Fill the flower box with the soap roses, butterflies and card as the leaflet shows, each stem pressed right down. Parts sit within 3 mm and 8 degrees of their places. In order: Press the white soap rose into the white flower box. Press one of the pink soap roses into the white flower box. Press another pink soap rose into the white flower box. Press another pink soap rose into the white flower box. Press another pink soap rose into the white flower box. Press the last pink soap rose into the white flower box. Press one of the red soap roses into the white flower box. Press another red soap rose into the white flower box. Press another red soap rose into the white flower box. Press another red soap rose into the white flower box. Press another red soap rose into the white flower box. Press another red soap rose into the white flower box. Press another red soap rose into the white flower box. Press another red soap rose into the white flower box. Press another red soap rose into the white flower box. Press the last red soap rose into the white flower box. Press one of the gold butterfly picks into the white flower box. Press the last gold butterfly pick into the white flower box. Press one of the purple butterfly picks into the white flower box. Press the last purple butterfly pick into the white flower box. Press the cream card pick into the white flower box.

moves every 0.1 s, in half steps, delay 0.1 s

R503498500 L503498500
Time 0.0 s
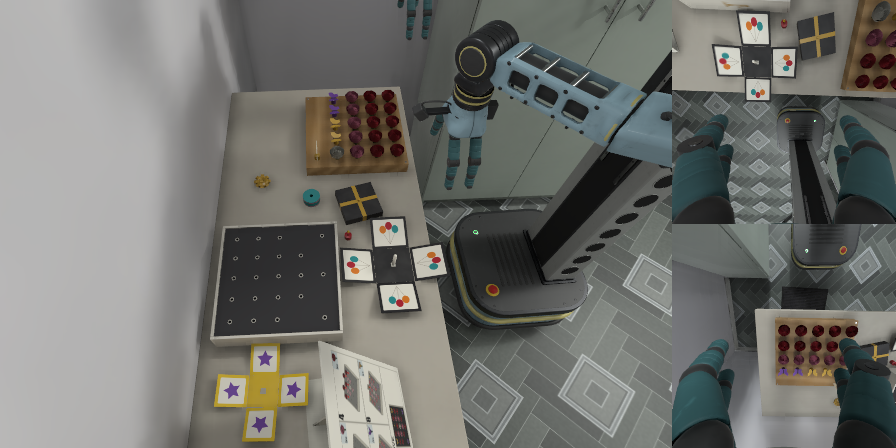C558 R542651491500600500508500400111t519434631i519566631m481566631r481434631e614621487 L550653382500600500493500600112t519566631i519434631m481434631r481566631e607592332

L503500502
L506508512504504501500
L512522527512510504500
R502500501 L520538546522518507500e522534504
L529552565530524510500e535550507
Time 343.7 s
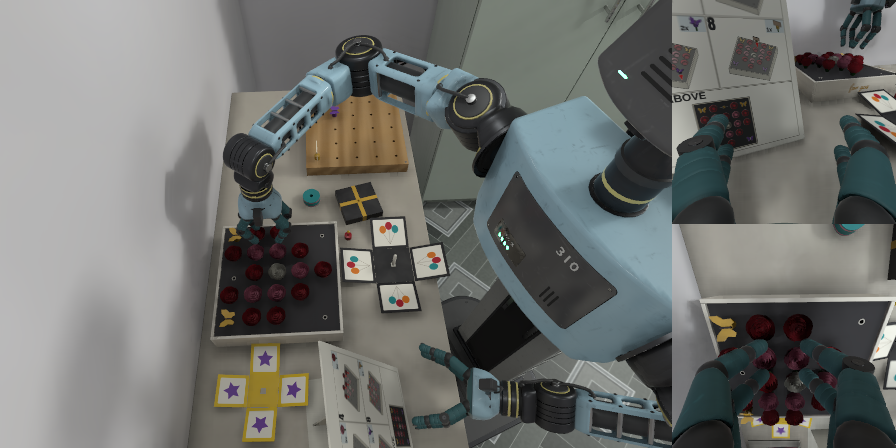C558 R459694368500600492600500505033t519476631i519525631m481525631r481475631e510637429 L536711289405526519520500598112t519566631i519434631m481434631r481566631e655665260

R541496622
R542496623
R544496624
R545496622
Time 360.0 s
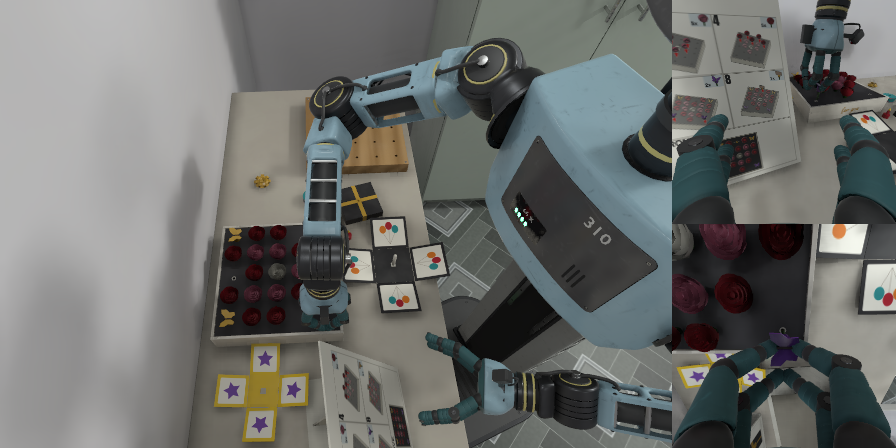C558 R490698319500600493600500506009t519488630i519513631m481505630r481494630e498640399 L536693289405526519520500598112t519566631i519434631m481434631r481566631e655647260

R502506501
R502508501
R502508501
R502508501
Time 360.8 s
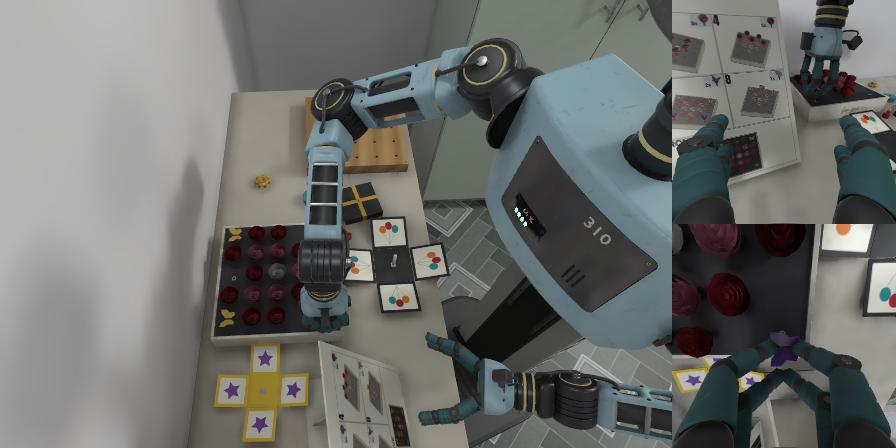C558 R490701319500600493600500506009t518488630i519513631m481505630r481494630e498641399 L536693289405526519520500598112t519566631i519434631m481434631r481566631e655647260

R499506502
R499508502
R499508502
R500508500
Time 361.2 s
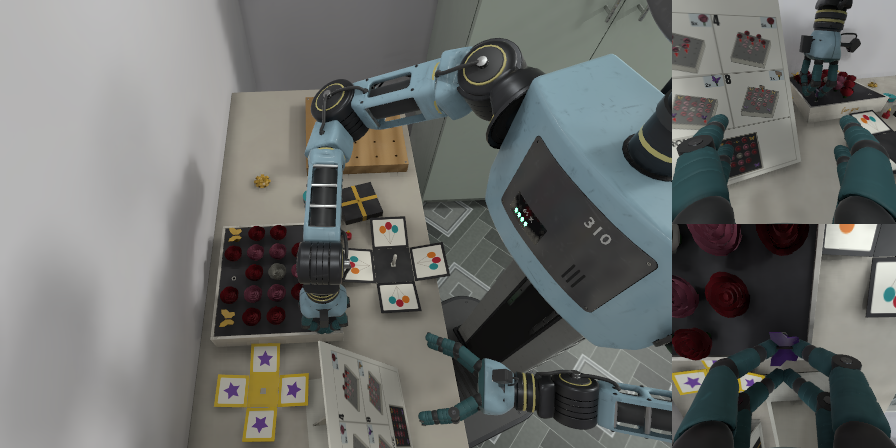C558 R489703319500600493600500506009t518488630i519513631m481505630r481494630e498641399 L536693289405526519520500598112t519566631i519434631m481434631r481566631e655647260

hold
hold
hold
hold
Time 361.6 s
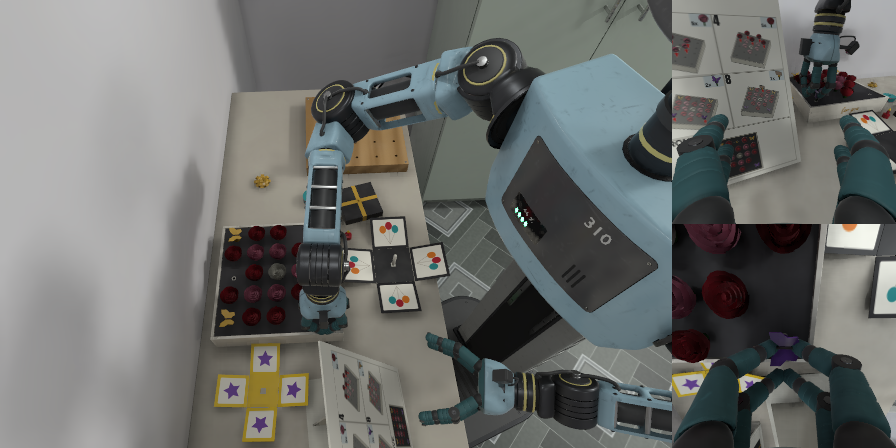C558 R489704319500600493600500506009t518488630i519513631m481505630r481494630e498642398 L536693289405526519520500598112t519566631i519434631m481434631r481566631e655647260

R500502500t500515493i500478490m500479487r500521487
R501504498t500518491i500475487m500475484r500525484
R501506498i500474487r500525484
Ri500474486
hold
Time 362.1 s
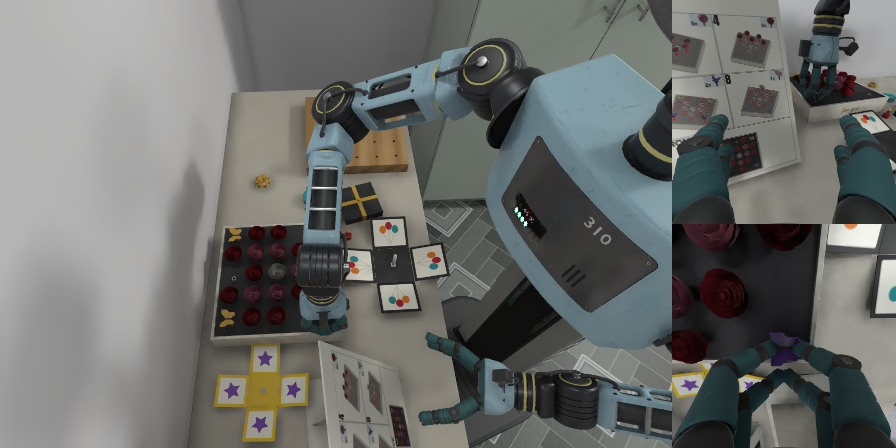C558 R489704319501600493600500506008t518489630i519513631m481504630r481494630e498642398 L536693289405526519520500598112t519566631i519434631m481434631r481566631e655647260

hold
R502500501
R502502501
R502504501
R500506503
R500508503
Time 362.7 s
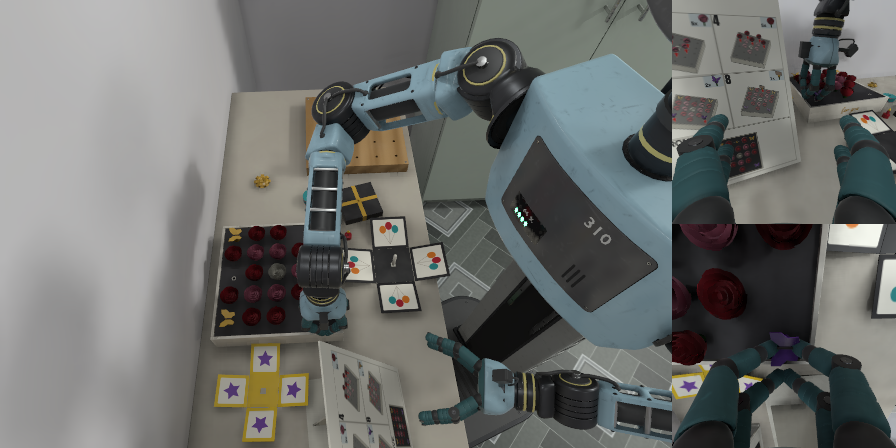C558 R489705319500600493600500506008t518489630i519513630m481504630r481494630e499642398 L536693289405526519520500598112t519566631i519434631m481434631r481566631e655647260

R500508503
R500510503
R500510503
R502510501
